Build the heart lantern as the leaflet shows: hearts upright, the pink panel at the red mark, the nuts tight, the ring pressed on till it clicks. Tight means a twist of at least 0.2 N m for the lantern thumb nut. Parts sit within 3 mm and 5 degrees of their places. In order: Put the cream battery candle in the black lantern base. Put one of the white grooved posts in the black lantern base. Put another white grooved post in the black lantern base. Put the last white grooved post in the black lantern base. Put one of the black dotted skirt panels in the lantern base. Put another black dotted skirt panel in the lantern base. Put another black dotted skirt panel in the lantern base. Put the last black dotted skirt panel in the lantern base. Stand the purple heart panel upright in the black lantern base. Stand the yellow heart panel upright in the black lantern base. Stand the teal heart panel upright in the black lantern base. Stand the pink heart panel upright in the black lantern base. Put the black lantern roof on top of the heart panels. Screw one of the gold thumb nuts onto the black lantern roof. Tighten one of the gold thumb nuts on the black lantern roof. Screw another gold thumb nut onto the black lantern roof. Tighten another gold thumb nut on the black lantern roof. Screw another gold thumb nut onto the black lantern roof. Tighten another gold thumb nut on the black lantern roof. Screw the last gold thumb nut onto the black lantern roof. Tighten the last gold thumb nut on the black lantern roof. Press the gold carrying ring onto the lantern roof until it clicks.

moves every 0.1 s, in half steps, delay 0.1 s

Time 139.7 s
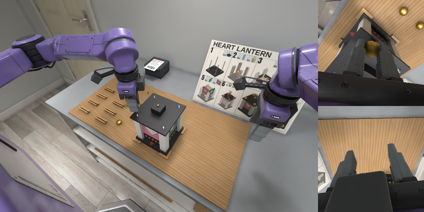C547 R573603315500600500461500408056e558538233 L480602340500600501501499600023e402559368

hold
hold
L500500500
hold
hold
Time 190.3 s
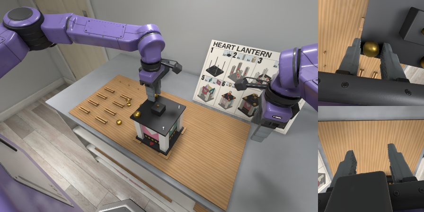C547 R573603315500600500461500408056e558538233 L496607361500600500472499404036e413542363

L500500500502364499500
L500500500500366500500
L500500500500366500500
L500500500500366500500
L499500498500366500500
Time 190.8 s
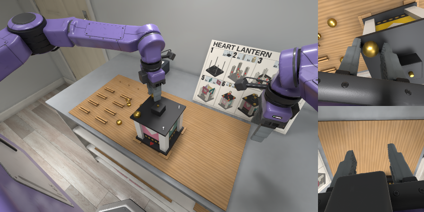C547 R573603315500600500461500408056e558538233 L496607361500600500566500425036e412545364

L500500500500366500500
L500500500500366500500
L500500500500364500500e497526503
L500500500500366500500
L497500499500366500500
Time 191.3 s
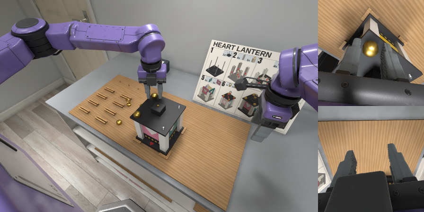C547 R573603315500600500461500408056e558538233 L496607361500600500600500504036e412547364

L500500500500366500500
L500500500500366500500
L500500500500366500500
L500500500500372500500
L497500499500410500500
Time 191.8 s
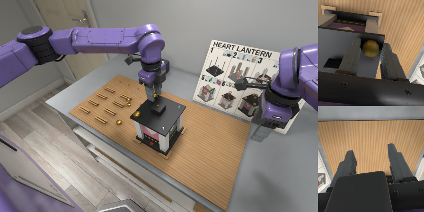C547 R573603315500600500461500408056e558538233 L496607361500600500550500586036e412553365

L500500500500452500500
hold
L500500500500498500464
hold
hold
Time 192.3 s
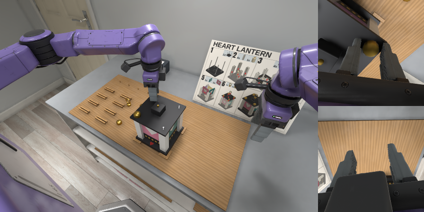C547 R573603315500600500461500408056e558538233 L496607361500600500512500599024e412555365

hold
L500500500500508500500
L500500500500544500500
L500500500500586500500
L500500500500620500500
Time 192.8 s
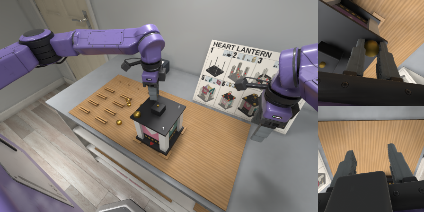C547 R573603315500600500461500408056e558538233 L496607361500600500533500594023e412553365

L500500500500632500500
L500500500500634500500
L500500500500634500500
L500500500500634500500
L500500500500634500500
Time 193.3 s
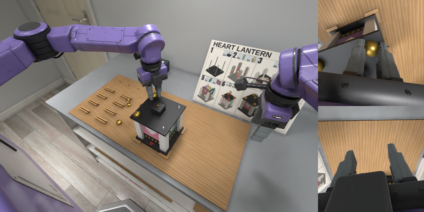C547 R573603315500600500461500408056e558538233 L496607360500600500597500525023e412549365

L500500500502636499500
L500500500502636499500
L501500502500636500500
L501500502500634500500
L500500500500634500500
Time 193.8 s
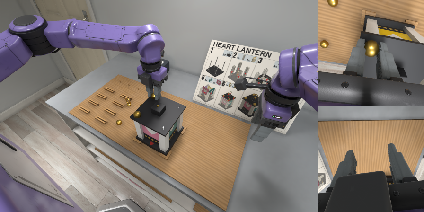C547 R573603315500600500461500408056e558538233 L495607360500600500573500431023e412544364

L502500499500634500500
L502500499500634500500
L502500499500634500500
L502500499500634500500
L502500499500636500500e499492498
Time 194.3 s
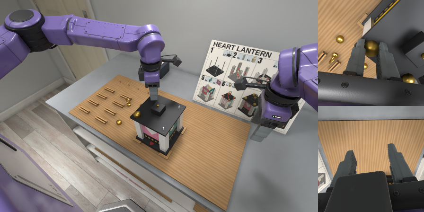C547 R573603315500600500461500408056e558538233 L495607361500600500482500402023e413541363

L502500499500636500500
L502500499500636500500
L502500499500634500500
L502500499500634500500
L501500497500634500500
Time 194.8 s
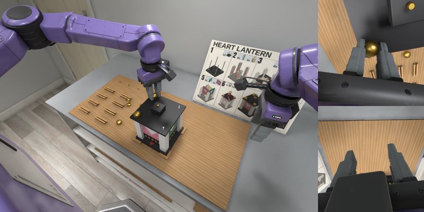C547 R573603315500600500461500408056e558538233 L496607361500600500408500462023e413539363

L501500497500634500500
L501500497500634500500
L499500498500628500500
L499500498500592500500
hold
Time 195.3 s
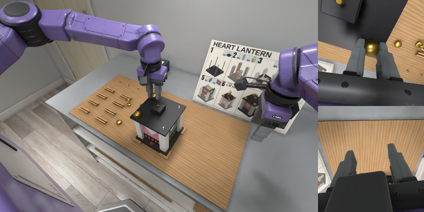C547 R573603315500600500461500408056e558538233 L496607361500600500412500547023e413537362

hold
hold
hold
L499500498500500500514
L499500498500500500513
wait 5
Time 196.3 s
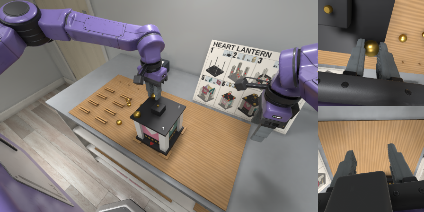C547 R573603315500600500461500408056e558538233 L496607361500600500418500558032e413537362

hold
L501500502500476500500
L501500502500434500500
L500500500500394500500
L499498498500372500500
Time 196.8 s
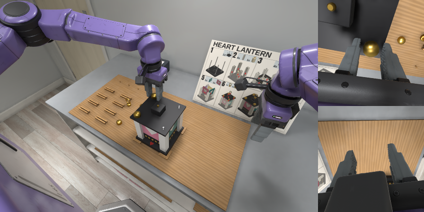C547 R573603315500600500461500408056e558538233 L496607361500600500408500539036e413537362

L499498498500366500500e498516505
L500500500500366500500
L498502501500366500500
L499500503500366500500
L500500500500364500500
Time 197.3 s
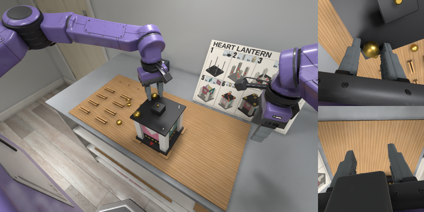C547 R573603315500600500461500408056e558538233 L496607361500600500417500445036e413540363

L500500500500364500500
L500500500500366500500
L500500500502366499500
L500500500502366499500
L499500498500366500500
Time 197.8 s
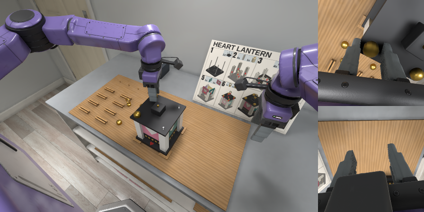C547 R573603315500600500461500408056e558538233 L496607361500600500502500400036e413542363

L498500501500366500500
L500498500500366500500
L500500500500366500500
L500500500500366500500
L500500500502366499500
